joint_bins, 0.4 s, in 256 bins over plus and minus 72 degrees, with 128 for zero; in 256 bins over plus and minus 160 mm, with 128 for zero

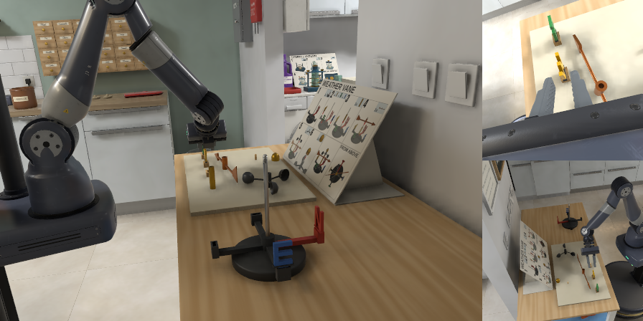R joints 7 36 105 65 55 -131, 477 116 89, 18 73 -66, 97 -23 1, 26. Torso joints 508. Base. Camera 133 -980 399, 37 88 -30, 91 -40 -5

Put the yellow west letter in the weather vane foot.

122 130 128 133 124 128 59 128 128 128 128
